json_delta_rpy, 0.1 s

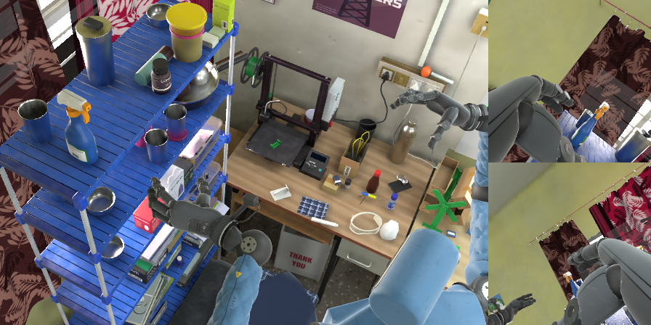R 344 -108 263, -34 93 -13, 83 36 42, 96, tips 17 -13 122, 29 106 123, 6 107 125, -18 107 121. L 336 448 222, 97 -1 -24, -4 -99 -14, 83, tips 17 2 124, 28 -97 125, 6 -97 125, -17 -97 121. Camera -377 593 1198, 59 -23 -78, -30 -95 6

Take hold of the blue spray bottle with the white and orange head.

{"right": {"position": {"x": -0.3, "y": -0.4, "z": 0.0}}, "left": {"position": {"x": 18.6, "y": 11.9, "z": -6.3}, "rotation": {"roll": -0.9, "pitch": 0.0, "yaw": 2.0}, "grip": 0.88}}
